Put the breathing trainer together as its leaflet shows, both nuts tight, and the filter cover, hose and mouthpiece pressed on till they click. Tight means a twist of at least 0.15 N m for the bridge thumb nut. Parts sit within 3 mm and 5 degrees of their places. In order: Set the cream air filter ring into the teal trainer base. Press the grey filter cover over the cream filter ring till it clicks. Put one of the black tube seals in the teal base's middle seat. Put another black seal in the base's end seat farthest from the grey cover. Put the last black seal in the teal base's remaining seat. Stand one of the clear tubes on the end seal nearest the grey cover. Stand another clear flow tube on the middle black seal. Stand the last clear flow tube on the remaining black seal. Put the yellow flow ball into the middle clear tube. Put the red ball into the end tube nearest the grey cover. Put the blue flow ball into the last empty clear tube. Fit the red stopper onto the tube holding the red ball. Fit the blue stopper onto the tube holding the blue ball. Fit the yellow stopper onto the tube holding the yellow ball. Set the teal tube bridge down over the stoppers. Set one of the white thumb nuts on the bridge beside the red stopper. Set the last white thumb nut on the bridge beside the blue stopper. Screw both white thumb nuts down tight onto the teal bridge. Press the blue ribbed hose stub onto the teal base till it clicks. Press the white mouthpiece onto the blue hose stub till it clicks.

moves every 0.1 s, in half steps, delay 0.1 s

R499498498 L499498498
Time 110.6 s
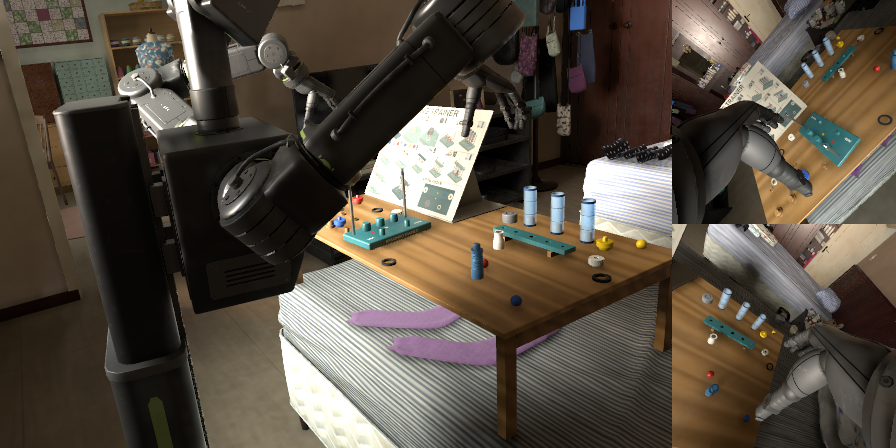C518 R563543501500600500594500533081t513490603i518589604m503589605r489590602l476588586e536497416 L488545577500600500406500467081t513510603i518411604m503410605r489410602l476412586e394517562

R499492498 L499492498
R499478498e499482502 L499478498e502482501
R499462498e499464502 L499460498e502464501
R499446498e500450500 L499446498e502450501
R497444495e502446501 L499444496e502446501
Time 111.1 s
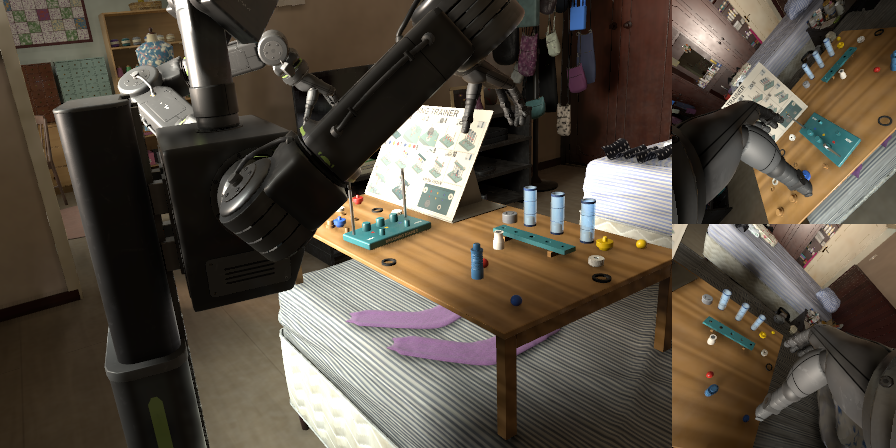C518 R563540501500600500594500533081t513490603i518589604m503589605r489590602l476588586e536495416 L488542578500600500406500467081t513510603i518411604m503410605r489410602l476412586e394515562

R497454497e502452501 L499454496e500450500
R499472498
L499486498
hold
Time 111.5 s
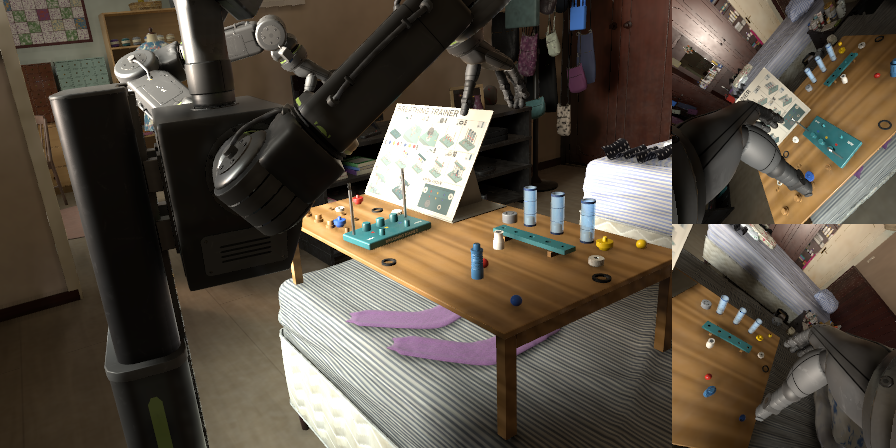C518 R563533501500600500594500533081t513490603i518589604m503589605r489590602l476588586e536487416 L488535577500600500406500467081t513510603i518411604m503410605r489410602l476412586e394507562

hold
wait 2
L498498499
L499502504497500497500e500512506
L502510513492500493500e502528515
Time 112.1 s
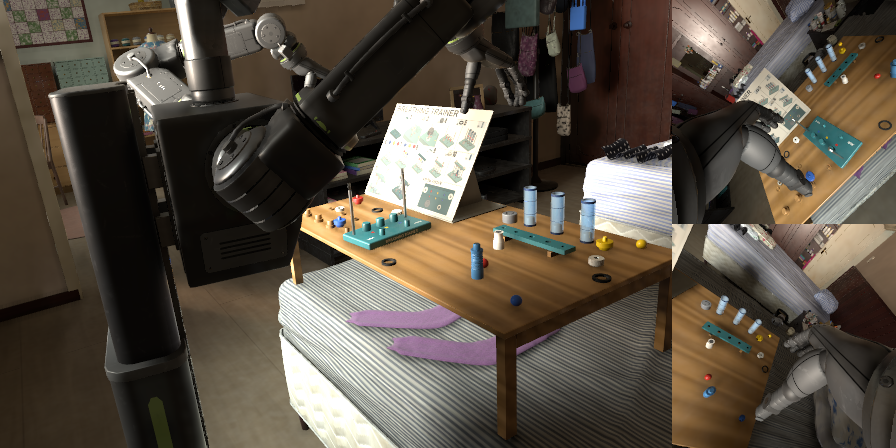C518 R563532501500600500594500533081t513490603i518589604m503589605r489590602l476588586e536487416 L488534577500600500406500467081t513510603i518411604m503410605r489410602l476412586e394506561

L508518523487500488500e503552526
L515528534484502485500e510572536
L526540537480506483500e522582544
L543550536476510482500e540594554
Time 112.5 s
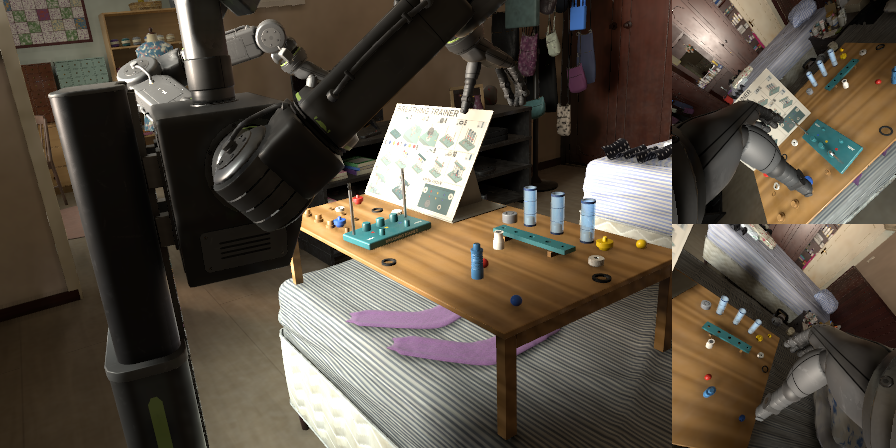C518 R563532501500600500594500533081t513490603i518589604m503589605r489590602l476588586e536487416 L489536580504600495406502467081t513510603i518411604m503410605r489410602l476412586e394512564

L563558532477514485500e557594559
L583560523481520488500e577588563
L601558512488524492500e594570562
Re501504502 L613550501495528496500e610550557
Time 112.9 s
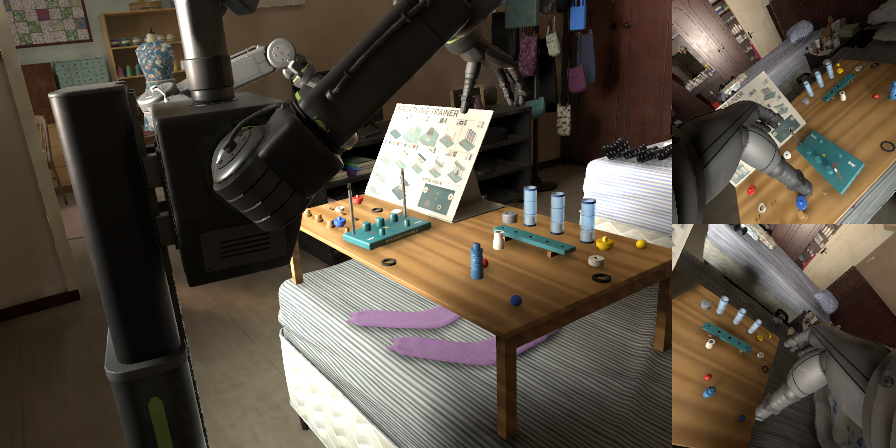C518 R563532501500600500594500533081t513490603i518589604m503589605r489590602l476588586e536487416 L496544586512598482405506471081t513510603i518411604m503410605r489410602l476412586e401527573

L619540494504530501500e616524550
L615526493513530504500e619500542
Re501500502 L604512494521526506500e610476531
L588500500527522508500e597460519
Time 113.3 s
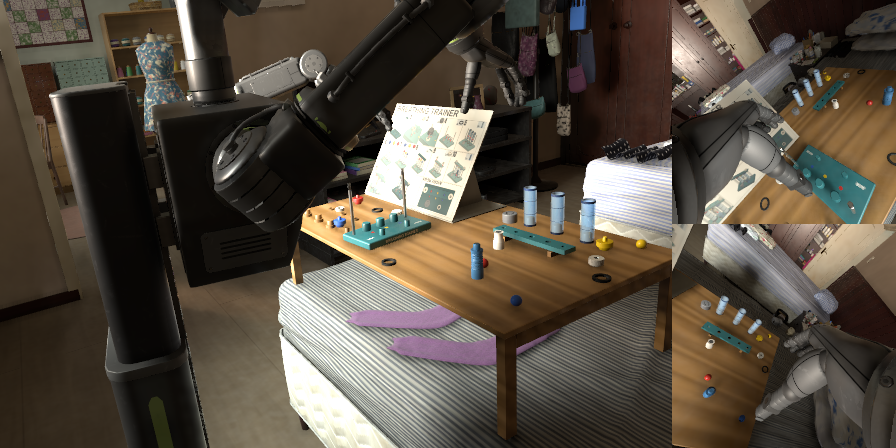C518 R563532501500600500594500533081t513490603i518589604m503589605r489590602l476588586e536487416 L513552586510597476401507485081t513510603i518411604m503410605r489410602l476412586e418533581

L570486509531516509500e578450511
L552478516533512510500e563444505
L537478517529508509500e548448500
L523480515521504506500e532458497
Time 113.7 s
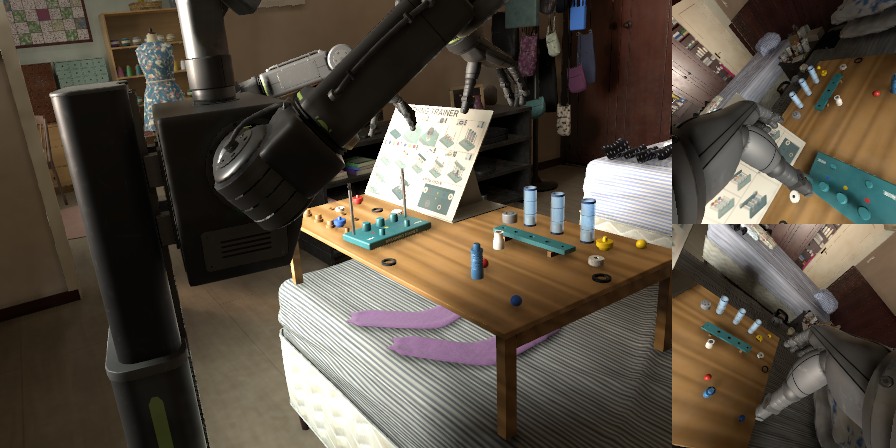C518 R563532501500600500594500533081t513490603i518589604m503589605r489590602l476588586e536487416 L528552587503599490400503499081t513510603i518411604m503410605r489410602l476412586e432526584

L512484510
L505490506508500500500
hold
hold
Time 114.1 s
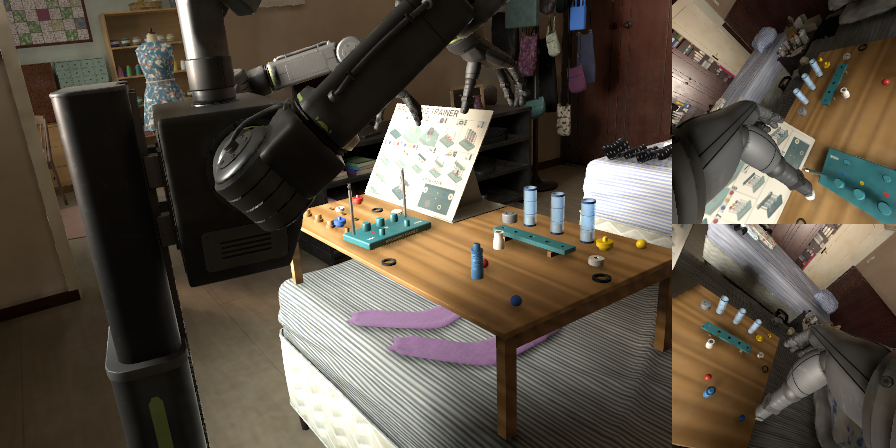C518 R563532501500600500594500533081t513490603i518589604m503589605r489590602l476588586e536487416 L531550590500600499400500501081t513510603i518411604m503410605r489410602l476412586e435521583

hold
L499498498500500500500
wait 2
Li499500500m500510501r500506501l500501500
Li497500500m500537490r500528499l501515506
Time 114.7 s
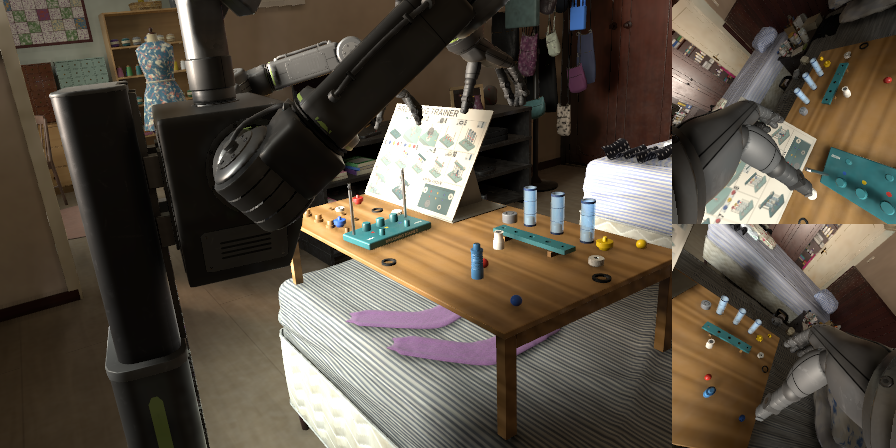C518 R563532501500600500594500533081t513490603i518589604m503589605r489590602l476588586e536487416 L531550590500600500400500501081t513510603i518411604m503411605r489410602l476412586e435521583

Li496500500m501549469r501551479l504541500
Li496500500m502535462r502546457l506552478
Lm501515472r499523460l504535462
Lr500505478l502512468
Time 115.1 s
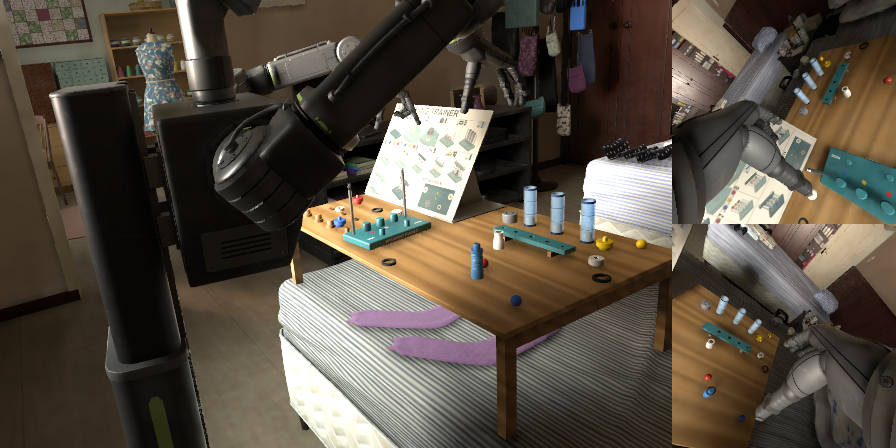C518 R563532501500600500594500533081t513490603i518589604m503589605r489590602l476588586e536487416 L531550590500600500400500501062t513510603i513412604m505461572r490466570l482464576e435521583

Lm500502494r501501495l500499485
Lr501500498l500500495
R500496494 L502496494t500495501i500505501r501500497l500500497
R502492486e494490492 L508496488t500491500i500510496
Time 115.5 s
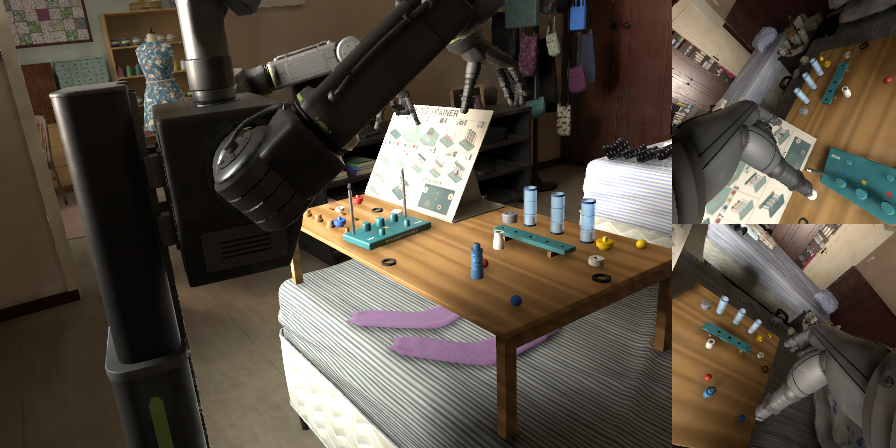C518 R563532501500600500594500533081t513490603i518589604m503589605r489590602l476588586e536487416 L531550590500600500400500501060t513510603i513413604m505464563r491466558l482467552e435521583

R509492469500498500500e495490475 L523502478502500501500t500489496i500512491r500500498
R521498446500496500500e501496450 L543518461506500500500t500488489i500509488
R531510419500492500500e511510422 L562540446510498501500t500489488i501509490
R542522398500488500500e516524398 L579560432513498500500t501489491i501509495
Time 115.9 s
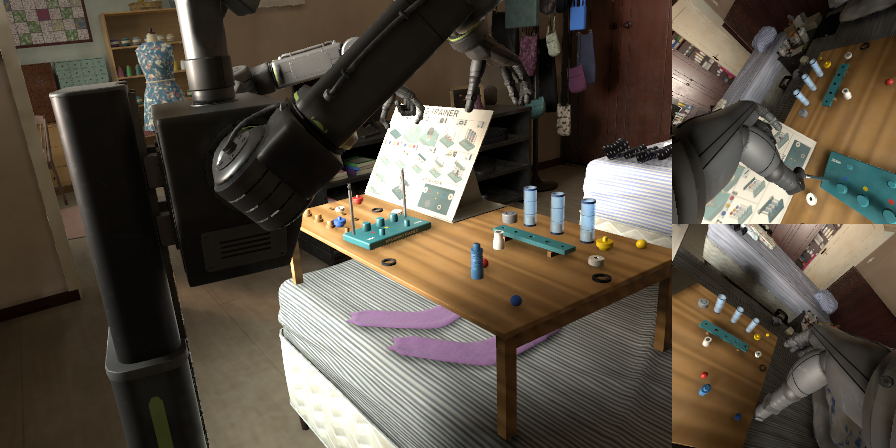C518 R565532497500600500594500535081t513490603i518589604m503589605r489590602l476588586e535486413 L535551587500600501400500501036t513495597i513428595m505464563r492466556l482467550e438520583

R548532383500484500500e517536382 L590572423515498500500t500498499i500501499
R550538375500482500500e513546376 L595580420517498499500t500493499i501508497m500500498r500500498l501500498
R550540371500480500500e507552375 L591580421517498499500t500497499i500502499m500499500r500499500l501500500
R550540371500480500500e500558377 L582574429515498498500t500490496i501509497m500500499r500500499l500500499
